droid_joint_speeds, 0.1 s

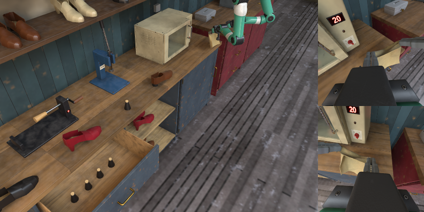R joints -34 -36 126 -36 -43 46, 269 -138 1085, 83 7 -56, 8 -100 0, 2. L joints -36 -19 117 -1 -40 1, 301 -19 1088, 68 -49 -54, -58 -81 0, 2. Torso joints 525. Base. Camera -659 2115 2139, 45 -61 -65, -81 -59 0

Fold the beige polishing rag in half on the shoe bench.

[0.86, 0.56, -0.48, 1.21, -0.04, -1.44, 1.00, 0.29, 0.61, -0.70, 0.39, -0.21, -0.48, 0.94, 0.001, 0.000, 0.000, 0.00]
